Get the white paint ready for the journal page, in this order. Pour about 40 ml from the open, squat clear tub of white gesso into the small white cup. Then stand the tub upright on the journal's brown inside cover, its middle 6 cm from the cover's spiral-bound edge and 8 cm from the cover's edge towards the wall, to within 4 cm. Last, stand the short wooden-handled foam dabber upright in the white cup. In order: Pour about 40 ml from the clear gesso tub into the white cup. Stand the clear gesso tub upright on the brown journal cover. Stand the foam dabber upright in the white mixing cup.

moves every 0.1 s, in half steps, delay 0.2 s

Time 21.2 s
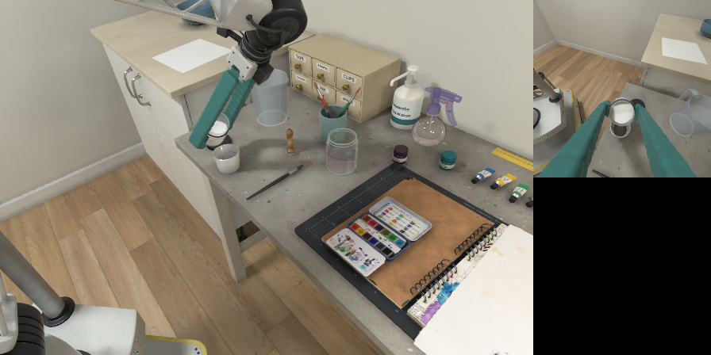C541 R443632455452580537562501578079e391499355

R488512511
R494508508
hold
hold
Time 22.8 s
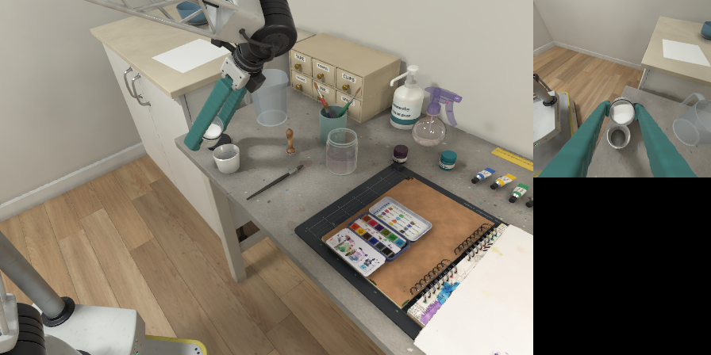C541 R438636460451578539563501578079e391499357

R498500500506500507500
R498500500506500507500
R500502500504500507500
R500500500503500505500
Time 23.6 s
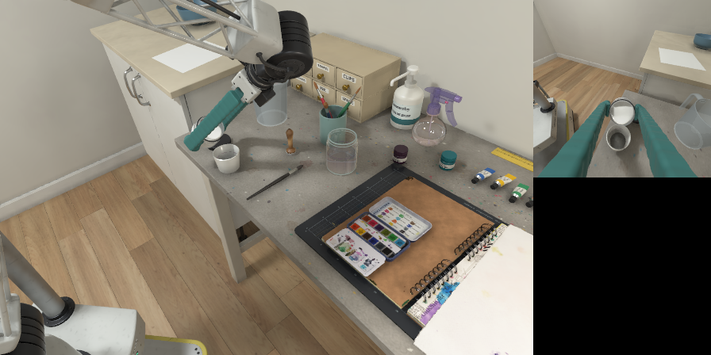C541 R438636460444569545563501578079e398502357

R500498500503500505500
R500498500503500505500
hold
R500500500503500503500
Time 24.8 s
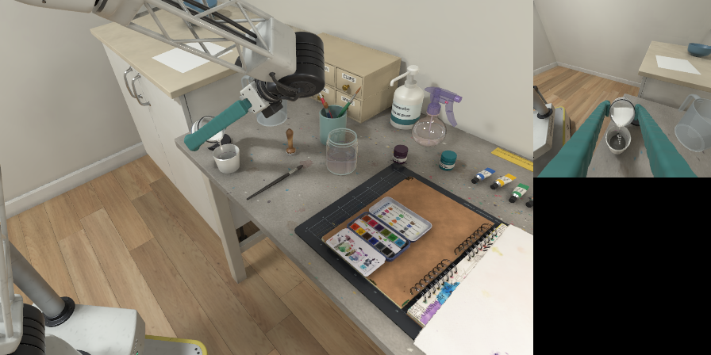C541 R438636460439562549563501578079e405504358

R500500498502500502500
R500498498502500502500
hold
R500498500500498502500
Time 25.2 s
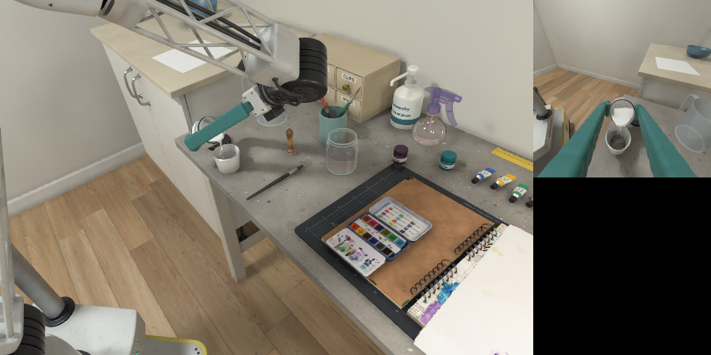C541 R438636460438560550563501578079e406505358

hold
R500500500500500502500
hold
hold
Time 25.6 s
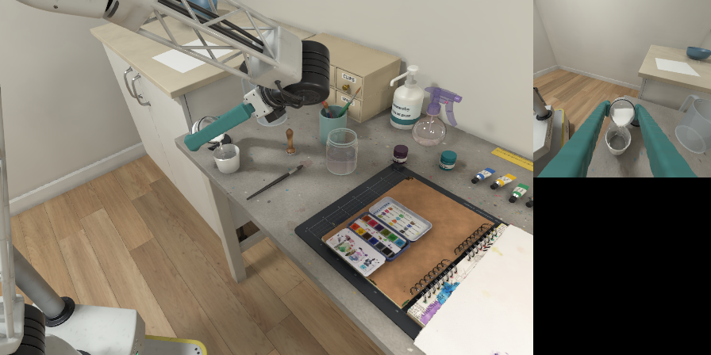C541 R438636460436559550562501578079e407505359

hold
hold
hold
hold
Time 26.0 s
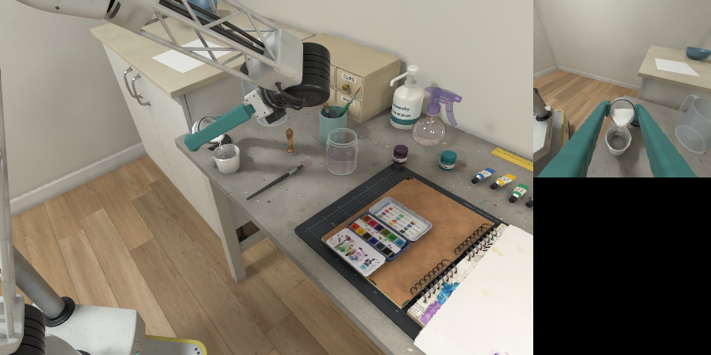C541 R438636460436558551563501578079e408505359

hold
hold
hold
hold
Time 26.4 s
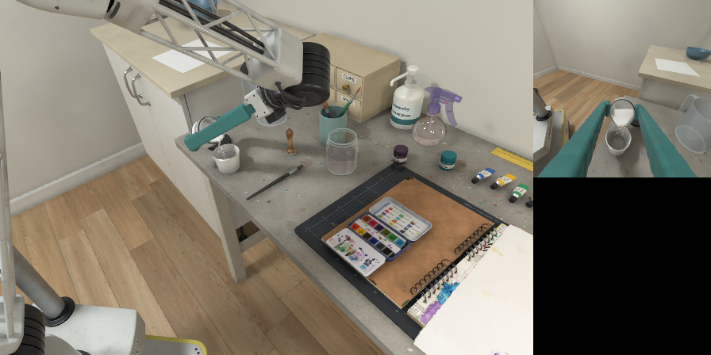C541 R438636460436558551563501578079e408505359

hold
hold
hold
hold
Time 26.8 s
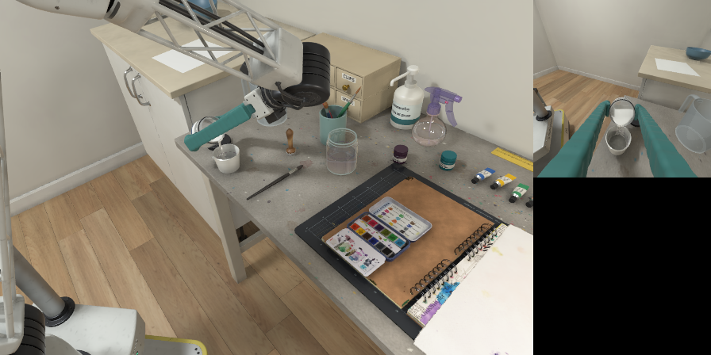C541 R438636460436558551563501578079e408505359

hold
hold
hold
hold
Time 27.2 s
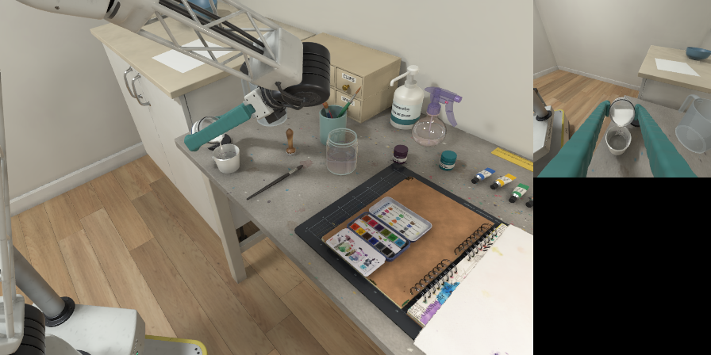C541 R438636460436558551563501578079e408505359

hold
hold
hold
hold
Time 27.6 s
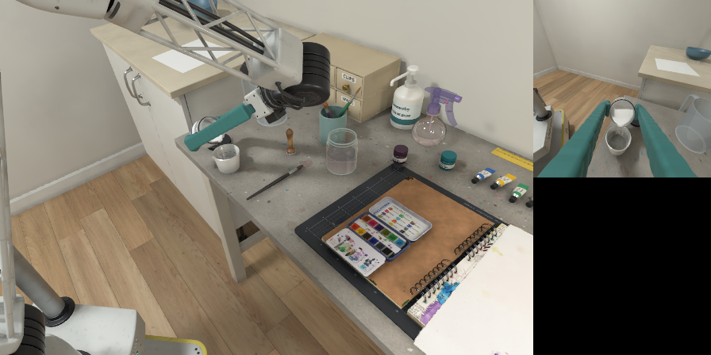C541 R438636460436558551563501578079e408505359

hold
hold
hold
hold
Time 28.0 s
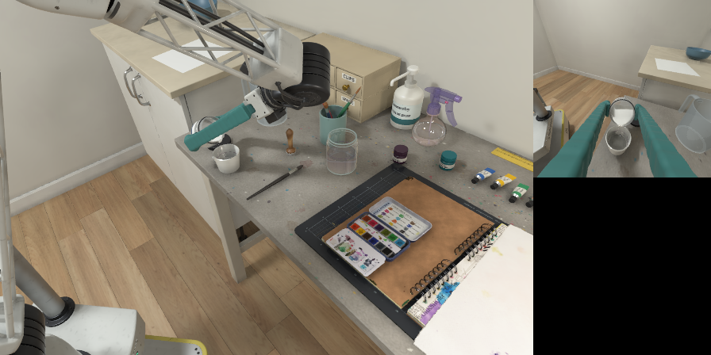C541 R438636460436558551563501578079e408505359

hold
hold
hold
hold
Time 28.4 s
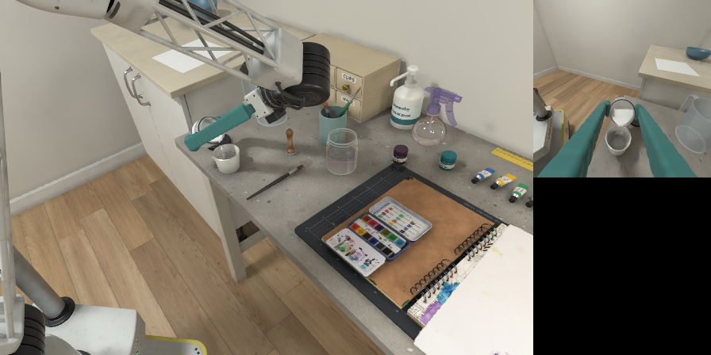C541 R438636460436558551563501578079e408505359

hold
hold
hold
hold
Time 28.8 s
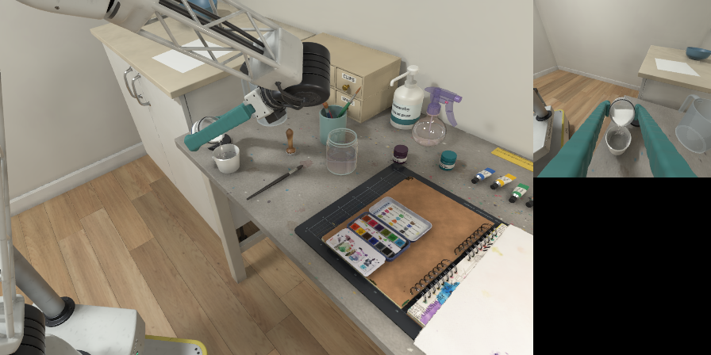C541 R438636460436558551563501578079e408505359

hold
hold
hold
hold
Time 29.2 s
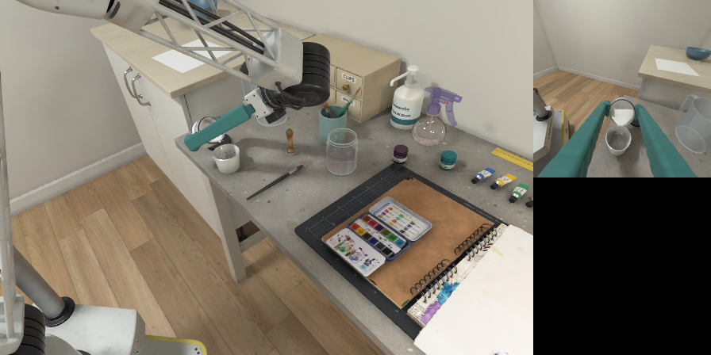C541 R438636460436558551563501578079e408505359

hold
hold
hold
hold
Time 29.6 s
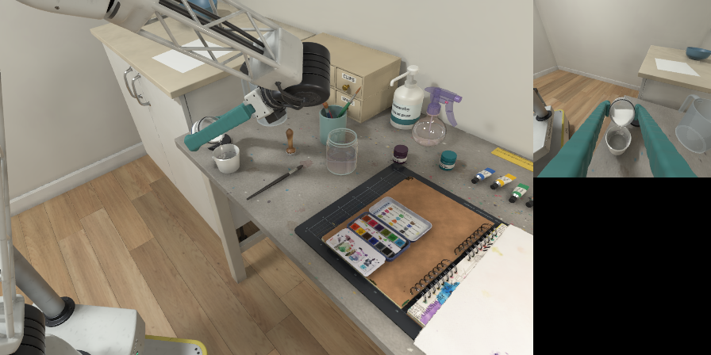C541 R438636460436558551563501578079e408505359

hold
hold
hold
hold
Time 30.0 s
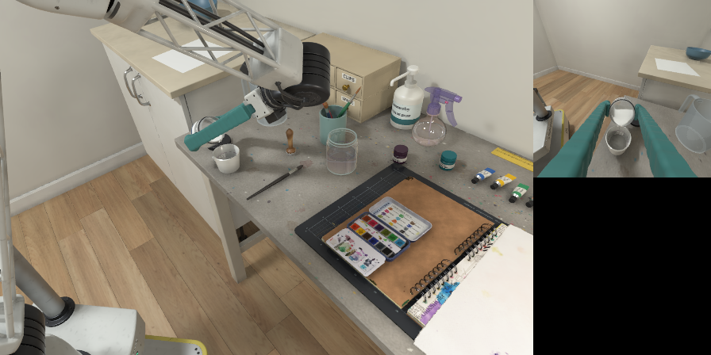C541 R438636460436558551563501578079e408505359

hold
hold
hold
hold
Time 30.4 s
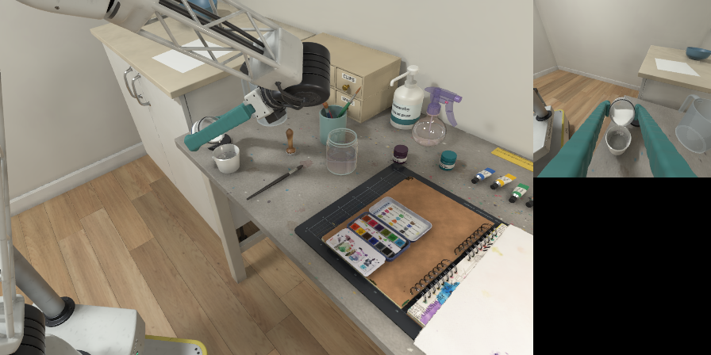C541 R438636460436558551563501578079e408505359

hold
hold
hold
hold
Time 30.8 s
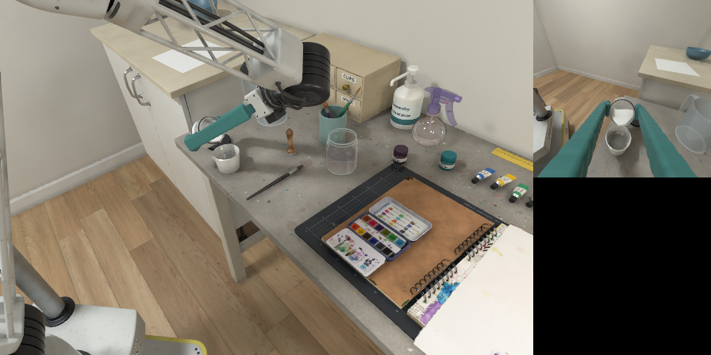C541 R438636460436558551563501578079e408505359

hold
hold
hold
hold
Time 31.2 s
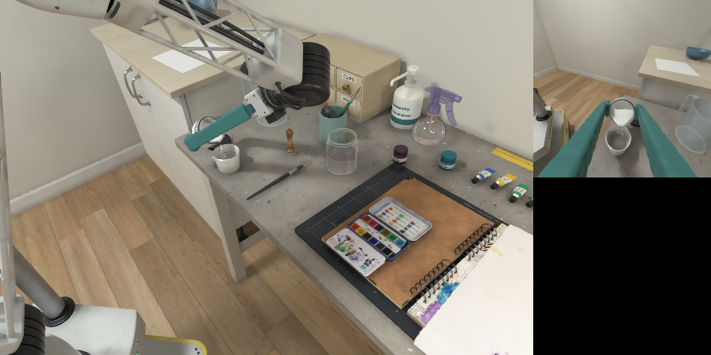C541 R438636460436558551563501578079e408505359

hold
hold
hold
hold
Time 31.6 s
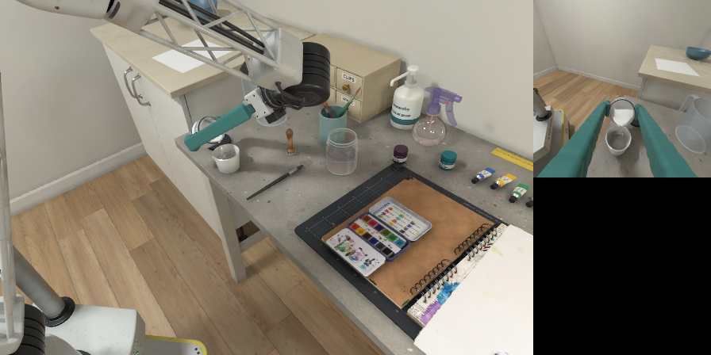C541 R438636460436558551563501578079e408505359

hold
hold
hold
hold
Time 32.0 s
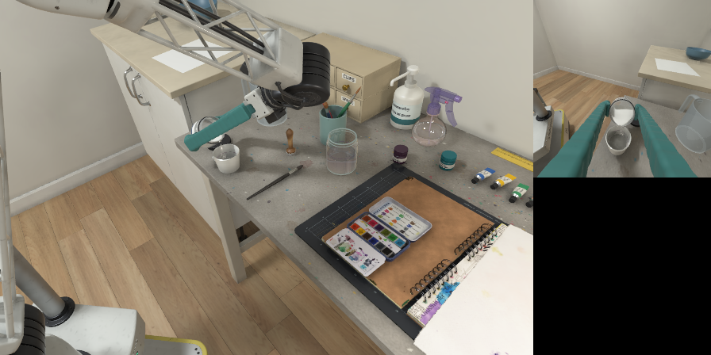C541 R438636460436558551563501578079e408505359

hold
hold
hold
hold
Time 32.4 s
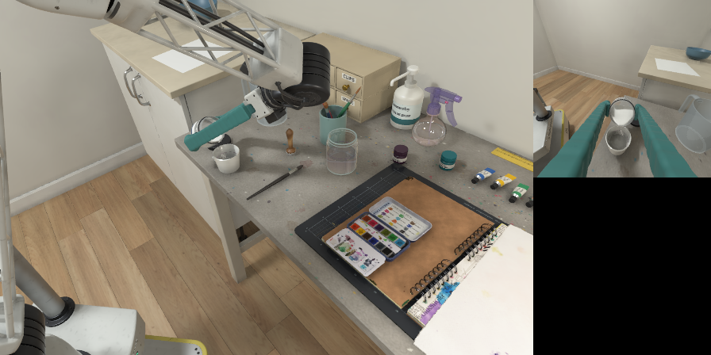C541 R438636460436558551563501578079e408505359

hold
hold
hold
hold
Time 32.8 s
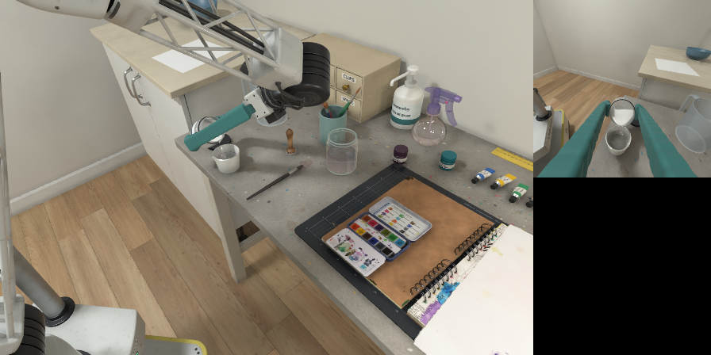C541 R438636460436558551563501578079e408505359

hold
hold
hold
hold
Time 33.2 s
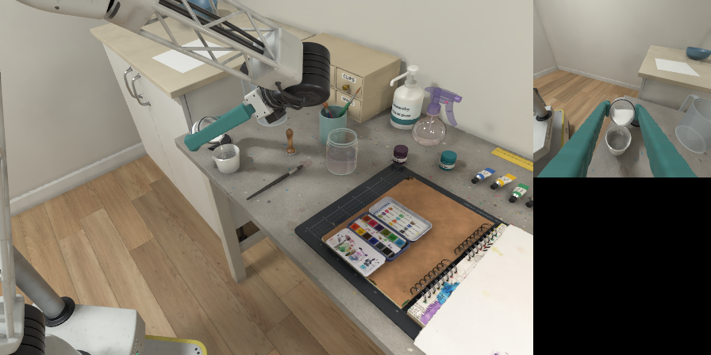C541 R438636460436558551563501578079e408505359

hold
hold
hold
hold
